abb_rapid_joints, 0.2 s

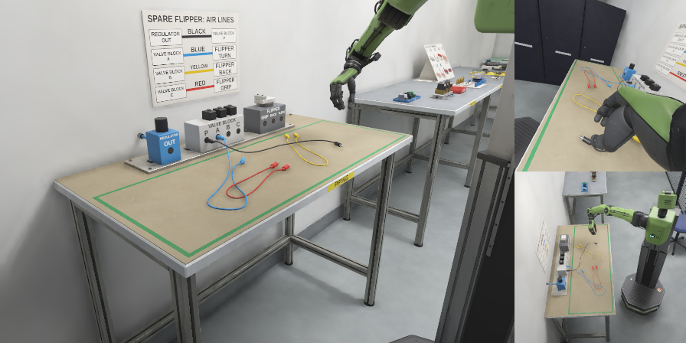R joints -59 62 23 90 68, -6 -619 988, 4 35 -94, 99 11 9, 23, tips 15 28 124, 24 65 125, 6 66 125, -10 40 66. Torso joints 857. Base. Camera 739 453 1245, -33 -87 -37, -93 36 -1
MoveAbsJ [-58.9,62.4,22.9,90.0,67.5], vmax, fine, tool0;
g_MoveTo 23.0;
Set_thumb [14.9,27.6,124.2];
Set_index [23.6,65.4,125.0];
Set_middle [6.4,65.7,125.0];
Set_ring [-10.0,40.0,66.3];
Set_torso [857.2];
Set_base [0.0,0.0,0.0];

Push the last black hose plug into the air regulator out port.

MoveAbsJ [-59.9,62.6,31.1,77.6,65.9], vmax, fine, tool0;
Set_thumb [14.9,27.7,124.2];
Set_middle [6.6,66.4,125.0];
Set_ring [-10.0,39.9,66.4];
